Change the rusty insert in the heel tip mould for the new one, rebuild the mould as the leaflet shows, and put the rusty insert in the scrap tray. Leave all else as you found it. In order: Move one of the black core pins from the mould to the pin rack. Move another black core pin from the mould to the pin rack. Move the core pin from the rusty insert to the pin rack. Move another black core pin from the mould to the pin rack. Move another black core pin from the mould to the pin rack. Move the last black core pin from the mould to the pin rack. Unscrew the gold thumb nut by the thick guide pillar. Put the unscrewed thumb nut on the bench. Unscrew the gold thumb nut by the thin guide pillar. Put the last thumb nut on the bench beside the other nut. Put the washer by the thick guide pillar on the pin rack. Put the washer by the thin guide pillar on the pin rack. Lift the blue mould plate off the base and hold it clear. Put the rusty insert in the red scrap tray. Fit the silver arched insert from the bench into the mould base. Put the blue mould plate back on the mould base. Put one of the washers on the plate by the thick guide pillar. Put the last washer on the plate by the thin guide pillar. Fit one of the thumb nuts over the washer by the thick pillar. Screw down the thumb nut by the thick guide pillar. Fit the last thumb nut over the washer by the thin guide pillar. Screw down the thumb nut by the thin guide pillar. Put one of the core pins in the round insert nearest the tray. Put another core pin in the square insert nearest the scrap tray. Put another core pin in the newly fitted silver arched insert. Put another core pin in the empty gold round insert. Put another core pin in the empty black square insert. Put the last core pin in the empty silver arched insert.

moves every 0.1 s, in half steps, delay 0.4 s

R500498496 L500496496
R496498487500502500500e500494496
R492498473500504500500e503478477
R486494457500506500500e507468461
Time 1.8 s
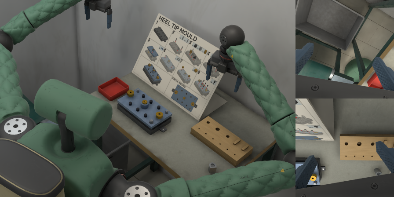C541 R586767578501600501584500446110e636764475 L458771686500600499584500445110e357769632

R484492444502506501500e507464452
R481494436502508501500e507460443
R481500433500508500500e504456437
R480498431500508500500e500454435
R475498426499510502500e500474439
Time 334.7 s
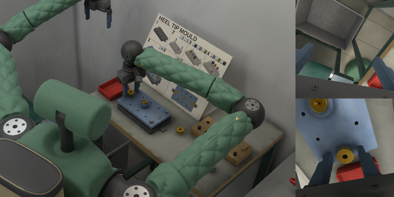C541 R499802599502600499417501444045e604761532 L458771686500600499584500445110e357768632

R501498498500500500492
hold
hold
hold
hold
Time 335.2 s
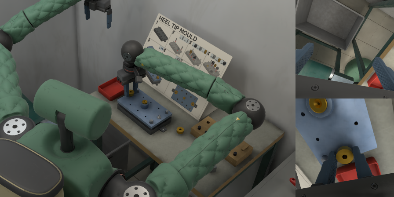C541 R499802599501600500417501444030e604761532 L458771686500600499584500445110e357768632

hold
R501496498
hold
hold
hold
R500496496
hold
hold
hold
hold
hold
R501496498
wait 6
R501496498500488500500
R499496497500458500500
R499496497500432500500
R499496497500422500500
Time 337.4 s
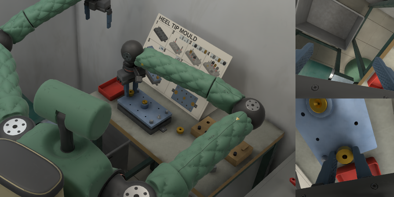C541 R499802599501600500417501444029e604761532 L458771686500600499584500445110e357768632

R499496497500422500500
R500496496500422500500
R500496496500422500500
R500496496500422500500
R501496498500422500500
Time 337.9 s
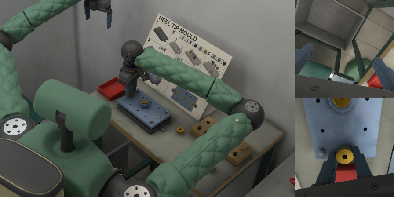C541 R499802600502600500447501415029e604764533 L458771686500600499584500445110e357768632

R501496498500424500500
R501496498500422500500
R501496498500420500500
R501496498500432500500
R502496496500464500500
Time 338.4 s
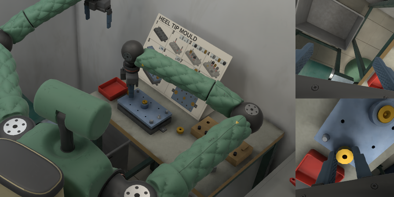C541 R499802600501600501524501403029e604769533 L458771686500600499584500445110e357768632

hold
R502496496500498500500
hold
hold
hold
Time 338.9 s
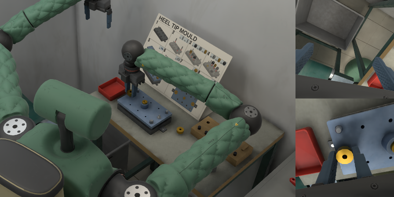C541 R498802600500600502569501428029e604771534 L458771686500600499584500445110e357768632

Re499496502
Re500488500 Le509504505
R502498496500500500500e495510504
Le512510504
hold
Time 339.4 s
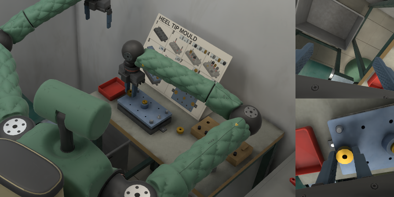C541 R498802600500600502570501428029e604771534 L458771686500600499584500445110e357768632

hold
hold
hold
hold
hold
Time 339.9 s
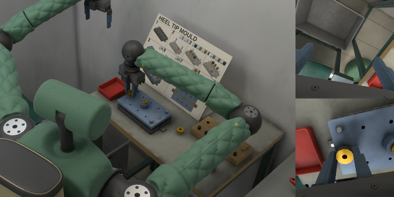C541 R498802600500600502570501429029e604771534 L458771686500600499584500445110e357767632

hold
hold
hold
R499496497
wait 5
R500498496500500500516
hold
hold
hold
hold
R501496498
hold
hold
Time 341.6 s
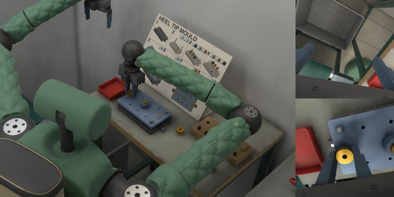C541 R498802599500600501570501429045e604771534 L458771686500600499584500445110e357768632

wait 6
R499498497502500501496
hold
hold
R502496496500500500496
hold
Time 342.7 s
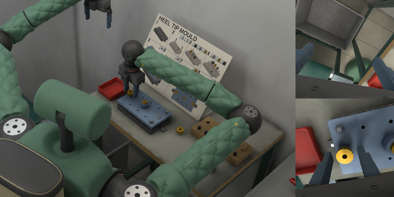C541 R498802600500600502570501429045e604771534 L458771686500600499584500445110e357768632

R501496498500500500496
hold
R499498497500500500496
hold
R499498497500500500496
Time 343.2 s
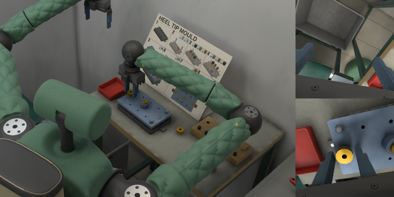C541 R498802600500600502570501429033e604771534 L458771686500600499584500445110e357768632

hold
R501498498500500500496
hold
R501498498500500500505
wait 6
R500498496
hold
hold
hold
R501496498
hold
hold
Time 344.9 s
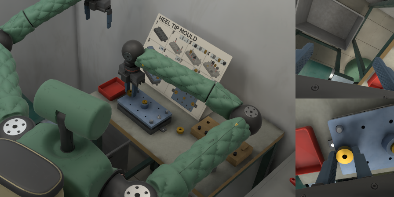C541 R498802600500600502570501429029e604771534 L458771686500600499584500445110e357768632

R501496498500496500500
R501496498500484500500
R501496498500472500500
R502496496501468498500
R502496496503468499500
R500496496500468500500
R499496497500468500500
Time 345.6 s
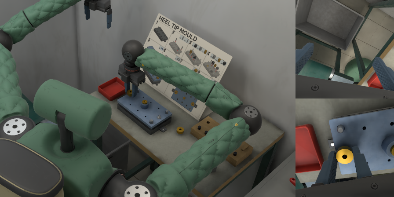C541 R498802600500600501577501436029e604771534 L458771686500600499584500445110e357768632

R499496497500468500500
R499496497500468500500
R500496496500468500500
R502496496500468500500
R502496496500468500500
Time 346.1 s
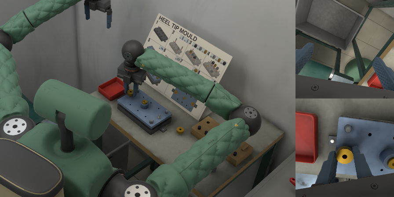C541 R498802599500600502591501459029e603772534 L458771686500600499584500445110e357768632

R502496496503468499500
R499496497503470499500
R499496497500470500500
R499496497500468500500
R499496497500468500500
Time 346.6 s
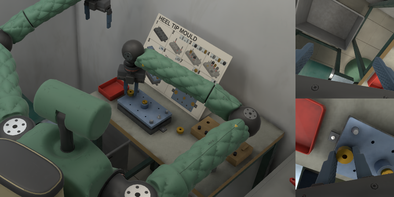C541 R498802599499600502600501490029e603774534 L458771686500600499584500445110e357768632

R502496496500468500500
R502496496500474500500
hold
hold
hold
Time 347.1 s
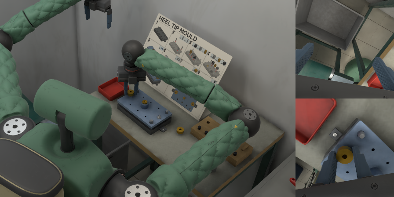C541 R498802599499600502598501519029e603775535 L458771686500600499584500445110e357768632

R502498496500500500516
hold
hold
hold
hold
R499496497
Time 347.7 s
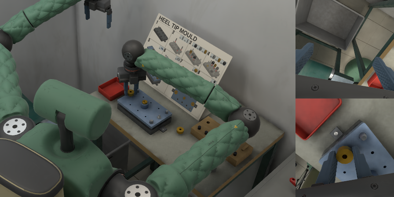C541 R498802599498600502597501524029e603775534 L458771686500600499584500445110e357768632

hold
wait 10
R499498497500512500500
R499498497500536500500
R501496498500554500500
R501496498500562500500
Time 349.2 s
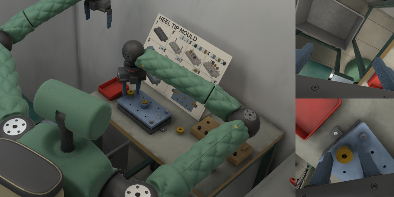C541 R498802599499600502597501524045e603775534 L458771686500600499584500445110e357768632

R501496498500564500500
R499498497500562500500
R499498497500562500500
R502498496501564503500
R502496496501562503500
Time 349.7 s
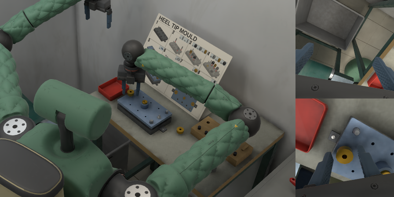C541 R498802599499600502598501478045e603773534 L458771686500600499584500445110e357768632

R502496496500562500500
R499496497500562500500
R499496497500564500500
R501498498500562500500
R501498498499562502500
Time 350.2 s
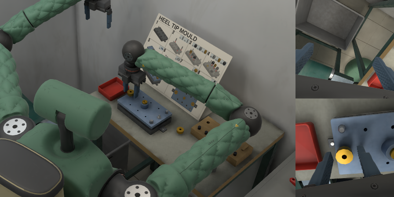C541 R499802599500600502570501429045e604772534 L458771686500600499584500445110e357768632

R501498498499562502500
R501496498500564500500
R499496497500562500500
R499496497500562500500
R502498496500564500500
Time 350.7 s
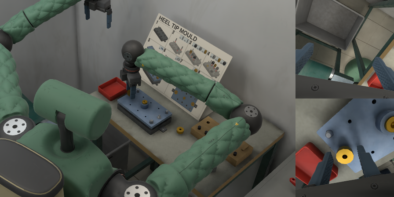C541 R499802600500600501519501402045e604770533 L458771686500600499584500445110e357768632

R502498496500562500500
R500496496500562500500
R499496497500564500500
R499496497501562503500
R499498497501560503500
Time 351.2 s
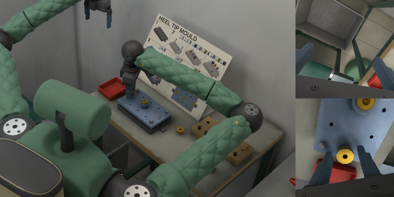C541 R499802600501600500462501407045e604767533 L458771686500600499584500445110e357768632

R502498496500562500500
R501498498498564499500
R501496498500564500500
R499496497500550500500
R499496497500524500500
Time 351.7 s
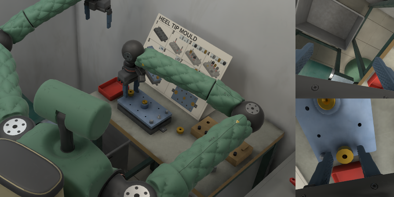C541 R499802599500600500417500444045e604765533 L458771686500600499584500445110e357768632

hold
hold
hold
hold
hold
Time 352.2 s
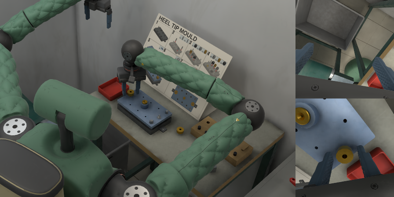C541 R499802599500600499403500475045e604763533 L458771686500600499584500445110e357768632

hold
R502498496500502500496
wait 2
R499496497502498501496
hold
R499496497500500500496
hold
R501498498500500500496
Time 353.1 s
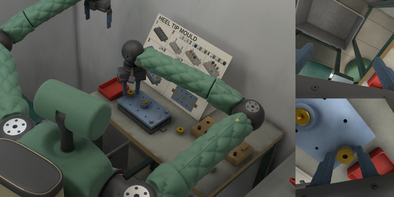C541 R499802599500600499403500476037e604763532 L458771686500600499584500445110e357768632

R502498496
R502498496500500500496
hold
R499498497500500500496
hold
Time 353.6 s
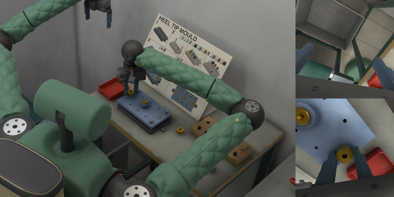C541 R499802599500600499403500475030e604763532 L458771686500600499584500445110e357768632

R499498497500500500505
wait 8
R501496498
hold
hold
hold
hold
hold
hold
R501496498502486501500
R501496498502456501500
R502496496501430498500
R500496496501422498500
R499496497500422500500
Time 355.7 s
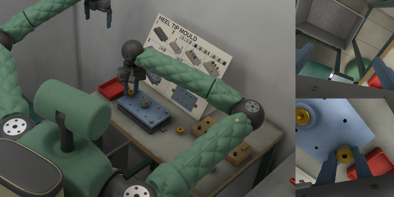C541 R499802599500600499404500472029e604764532 L458771686500600499584500445110e357768632

R499496497500420500500
R502496496503420499500
R502496496502422501500
R502496496500424500500
R501496498501422498500
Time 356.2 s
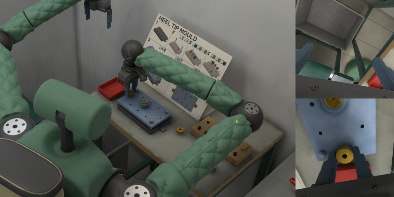C541 R499802600501600500438500422029e604766533 L458771686500600499584500445110e357768632

R501496498501422498500
R501496498503422499500
R501496498502422501500
R501498498500422500500
R501498498503420499500
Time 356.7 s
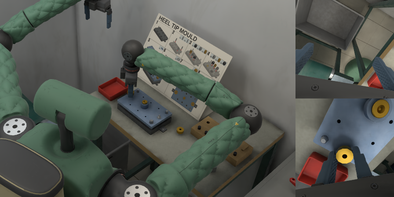C541 R499801600501600501513501401029e603771534 L458771686500600499584500445110e357768632

R501498498503420499500
R501498498501422498500
R499498497500420500500
R499496497500420500500
R499496497503422499500
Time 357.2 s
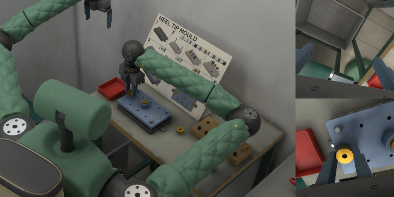C541 R498801600500600502575501434029e603774534 L458771686500600499584500445110e357768632

R501498498503422499500
R501498498500422500500
R501496498500424500500
R499496497503422499500
R499496497503434499500
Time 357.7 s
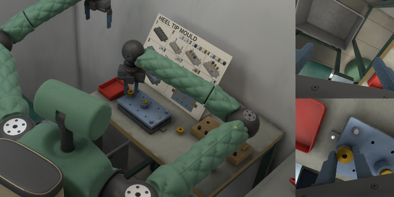C541 R498801599499600502600501502029e603776535 L458771686500600499584500445110e357768632

R499496497500466500500
R499498497500490500500
hold
hold
hold
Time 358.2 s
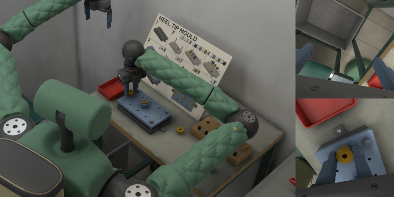C541 R498801599498600501583501556029e602778535 L458771686500600499584500445110e357768632

R501496498e500494500
hold
Re496510503
Le512508504
Re496508503
Le513514505
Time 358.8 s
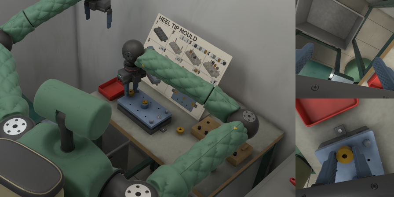C541 R498801599498600501583501556029e603776535 L458771686500600499584500445110e357767632

Re499500502
hold
hold
hold
hold
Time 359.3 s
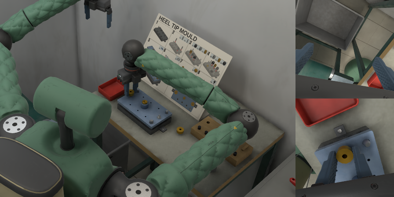C541 R498801599498600501583501556029e602778535 L458771686500600499584500445110e356766632

hold
R501498498
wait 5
R499496497
hold
hold
hold
R499496497500500500516
hold
hold
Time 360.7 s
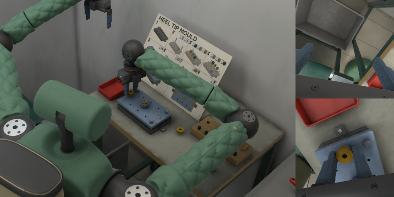C541 R498801599498600501583501556029e602777535 L458771686500600499584500445110e357768632

hold
R502498496
hold
hold
hold
hold
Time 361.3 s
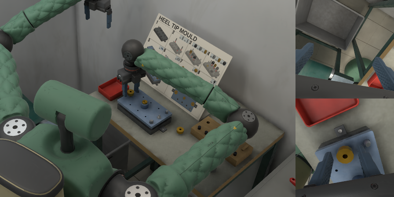C541 R498801599498600501583501556045e602777535 L458771686500600499584500445110e357768632

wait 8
R499498497500510500500
R499498497500534500500
R501496498500554500500
R501496498500562500500
R502496496500562500500
R500498496500562500500
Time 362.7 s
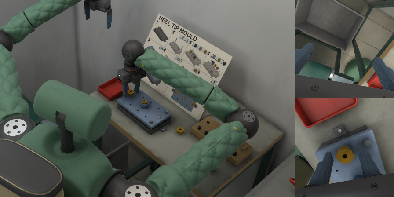C541 R498801599498600501586501551045e602777535 L458771686500600499584500445110e357768632

R499498497499564502500
R499498497499562502500
R501496498500562500500
R501496498500562500500
R501496498502562501500
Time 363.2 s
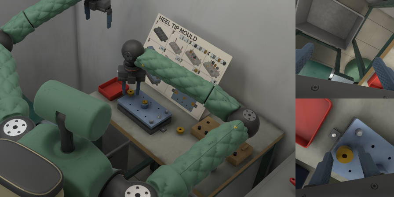C541 R498801599499600502600501490045e603775535 L458771686500600499584500445110e357768632

R502498496502562501500
R502498496500564500500
R501496498499564502500
R501496498500562500500
R501498498500562500500
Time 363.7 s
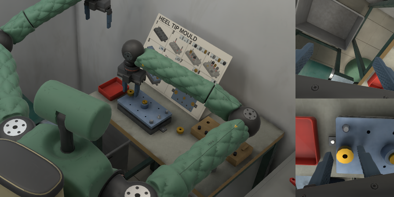C541 R498801600500600502582502443045e603774534 L458771686500600499584500445110e357768632

R499498497500562500500
R499498497499562502500
R499496497499562502500
R502496496500564500500
R502496496500564500500
